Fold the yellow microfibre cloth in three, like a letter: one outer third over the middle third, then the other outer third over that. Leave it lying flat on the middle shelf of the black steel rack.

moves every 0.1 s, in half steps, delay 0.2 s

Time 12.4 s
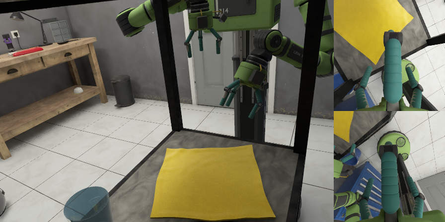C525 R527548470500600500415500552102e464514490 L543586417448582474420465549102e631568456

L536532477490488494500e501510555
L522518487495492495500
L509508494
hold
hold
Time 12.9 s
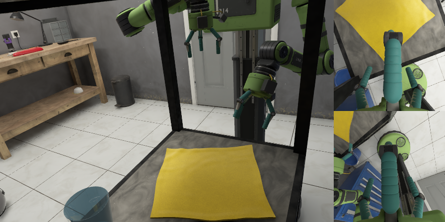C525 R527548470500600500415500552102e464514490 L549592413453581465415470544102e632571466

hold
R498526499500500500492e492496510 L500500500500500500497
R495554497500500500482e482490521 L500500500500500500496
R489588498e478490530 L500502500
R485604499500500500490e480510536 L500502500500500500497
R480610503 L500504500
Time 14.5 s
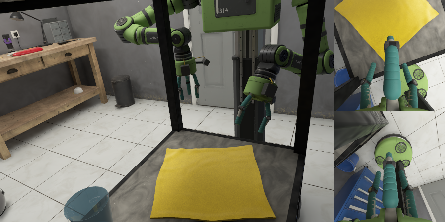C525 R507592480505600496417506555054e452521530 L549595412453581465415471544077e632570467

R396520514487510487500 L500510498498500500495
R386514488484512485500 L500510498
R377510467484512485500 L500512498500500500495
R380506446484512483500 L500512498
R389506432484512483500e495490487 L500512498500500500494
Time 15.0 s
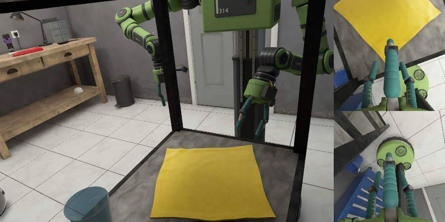C525 R487597484513598487422518559054e452512550 L549597412453581464415471544063e632570468

R410506416484512483500 L500512498
R430506406484512485500 L500512498
R447506389484512485500 L501512498
R458506376484514485500 L501510498
R471506367484514483500 L501510498
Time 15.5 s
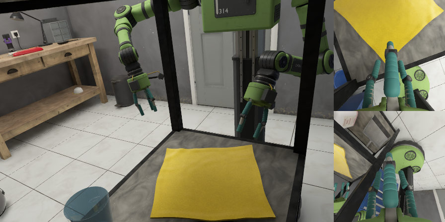C525 R467598469524594475430534563054e451513543 L549599412453581464415471544054e633571468

R480506365486514483500 L500510498
R495504376484512483500 L500510498
R511504391484512485500 L500510498
R533508412487510487500
R551510428489508490500e515520451 L500506500
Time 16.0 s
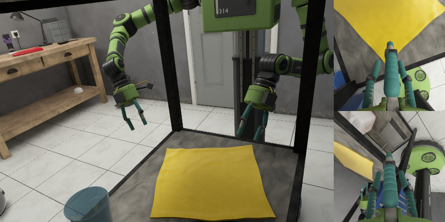C525 R462599442532587463441549564054e453521525 L549602411453581464415471544054e633571469

R567510437494506493500 L500506500
R580512438495504495500 L500506500
R590512438495504497500 L500506500
R592512439495504497500
R584510447 L500504500
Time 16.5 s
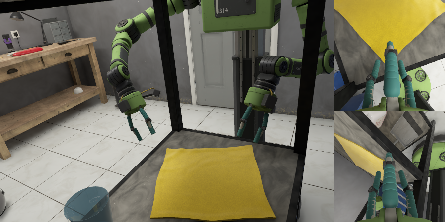C525 R472601428536583456448556564054e456525516 L549603411453581464415471544054e633570469

R568506457498502499500
R543504473
hold
hold
hold
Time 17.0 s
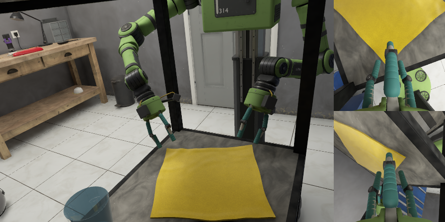C525 R488603418536581454450558564054e460528507 L549604411453581464415471544054e633570469

hold
R500506500 L501504498
R500510500 L501510498
R500514500 L501514498
R500514498 L500514500
R500516498 L500514500
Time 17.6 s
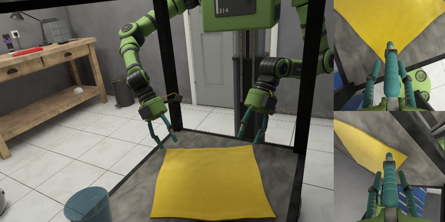C525 R489604418536581454450558564054e460529507 L549604411453581464415471544054e633570469

R500516500 L500516500
R500516500e503504495 L502516500
R500514500e503502495 L502514500
R500514500e503504495 L502514500
R500512500e505506497 L500512498
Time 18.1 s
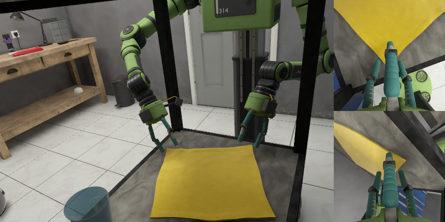C525 R489608417536581454450559564054e461530506 L549608411453581464415471544054e633571470

R500512500e504504499 L500512498
R500508498 L500508500
R500508498 L500508500
R500508500 L500508500
R500508500 L500508500
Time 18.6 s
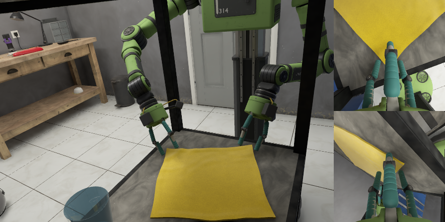C525 R489610417536581454450558564054e462531505 L549610410453581464415471544054e633571470

R500508500 L500508500
R500510500 L500510500
R500500500 L500500500
hold
hold
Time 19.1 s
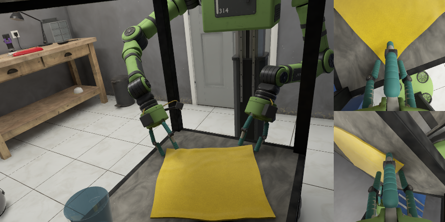C525 R489610417536581454450559564054e463532505 L549610410453580464415470545054e633570470

hold
hold
hold
R500506502500500498487 L500506502500498500487
R499510504500500498468 L501510504500498500468
R499512506 L501512506
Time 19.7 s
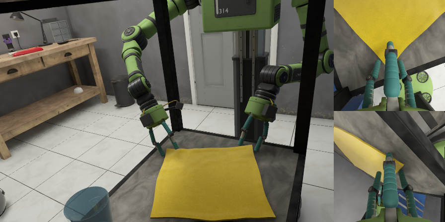C525 R489610417536581454450559564054e462532505 L549610410453581464415471544054e633571470

R499510504500500500469 L502514508502500500460
R497508507 L502516510501500498460
R497506505 L503514505501500498460
R497502505 L499506504502500500490
R499496502 L499498502502500500493
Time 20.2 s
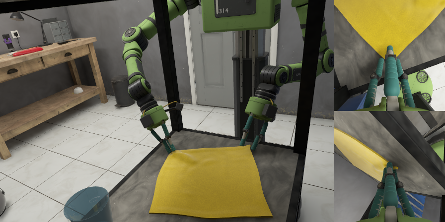C525 R489612418537581454450559564006e463533506 L550612412454581464415471544014e634571472

R500484502 L497486503502500500493
R502470501 L494472501500500500494
R504462501 L492462502
R505464503 L491462504
R505474503 L493474504
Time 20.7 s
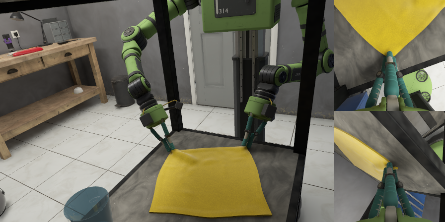C525 R489609419536581454450559564006e461530507 L549609412454581464415471544006e633571471

L494486501500500500490
hold
hold
hold
hold
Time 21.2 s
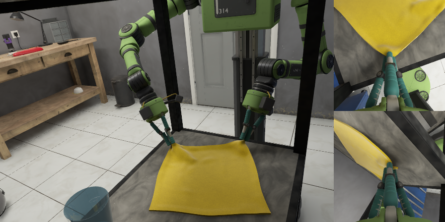C525 R489605419537581454450559564006e460529508 L548605413454581464415471544005e632571471

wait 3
R499484502501506498500 L499482502500494500500
R497466507505510497500 L497462505498488499500
R495442512509516496500 L494436508498480499500
R495428515511518493500 L492420510497474497500
R495418514513522493500e475446516 L492410508497472497500
R496418509513522493500e478446511 L494410508497472497500
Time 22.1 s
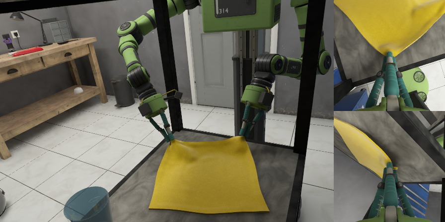C525 R489599421535582454455558568006e457524511 L547598413457581460412471538005e627572473

R499428504511518493500 L497424505497476497500
R499446504509512496500 L499442502497480497500
R500468502505508497500 L500464500
R500484500
hold
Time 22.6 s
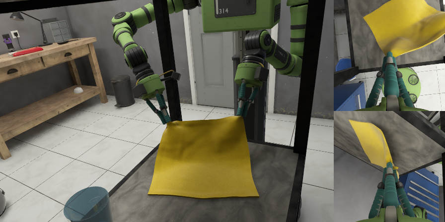C525 R488585422533584456467554577006e454516512 L547583415466581452406474523004e616573473

hold
R500500500
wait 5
R497500488504502499500 L499500486503496497500
R492502475508506498500 L497502468509492494500
R488502458512508499500 L494504448514488490500
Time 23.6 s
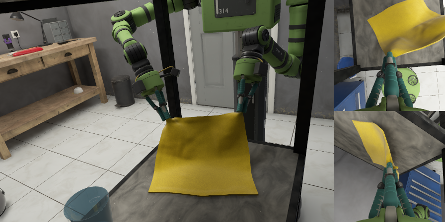C525 R488583422533584456468554578006e453515512 L546581415467581451406475521004e615573473

R486508448514510499500 L493508436518486488500
R485510446515512501500 L492512432520486487500
R486516450515512501500 L490518432522488487500
R487528454515510501500 L491528434524490488500
R488540458513508501500 L492540438524490488500
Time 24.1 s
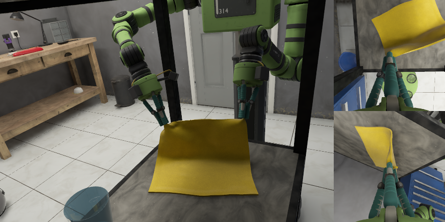C525 R486585414531587462473547584006e458516501 L545583403477588458403480511004e603571461

R490552467513506501500 L493552452524490488500
R493556479511506502500 L496560466522492489500
R496562491511506502500 L498566482522492489500
R498564499509504502500 L500570492522492489500
R499566502507502504500 L502572500520492489500
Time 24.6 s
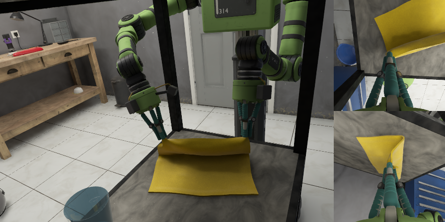C525 R484594406529590468477539589006e466521490 L544593393488596473401488502004e596566452

R499562504505502505500 L503566503519494491500
R499552504505502503500e523518484 L503556505515496492500
R499538506 L503542505511496495500
R499522504 L501526504507498496500
R501512504
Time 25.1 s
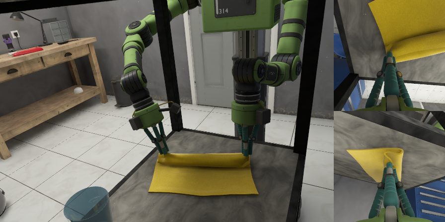C525 R484606407527592472478534591006e472526487 L544606393495599486400495496004e593565451

R500504500500500502500
hold
hold
hold
R501486504500500498500 L501484506495502503500
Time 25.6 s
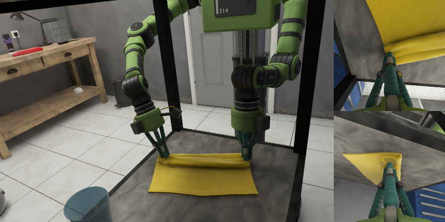C525 R484608407526593472478533592006e472527487 L544609393496599489400496495004e592564450

R502470508498502499500 L501466512489506505500
R502454516493502497500 L503448522483510508500
R506446525491500498500 L503436530478514509500
R508444533489496496500 L505436540476516512500e542522537
R509448539487494497500 L505440548474518512500e549524542
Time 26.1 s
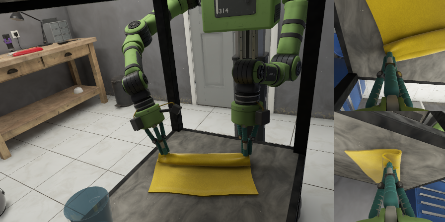C525 R484604409526592470478536591006e467524491 L544603395492598482400492499004e596567454

R511456547487490499500 L508446558474518512500
R512466553485486499500 L510456568474520512500
R514488558486478503500 L511482571479524507500
R513510556485472508500e478498553 L510508568484530500500
R509524537487464513500e491502523 L506526542493534487500
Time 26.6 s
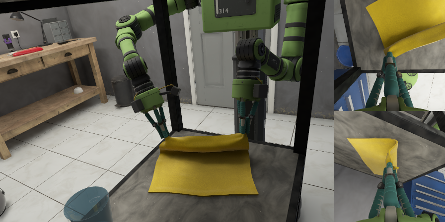C525 R486595416529589464474543586006e459520502 L545592405482593467402485513004e604571462

R502526510490456519500 L501528512503538479500
R496522482491452521500 L497524478512540472500
R494518465493450522500 L494520456517542469500
R492516459493448522500 L493516446520542471500
R492514457495448522500 L491516447522542472500
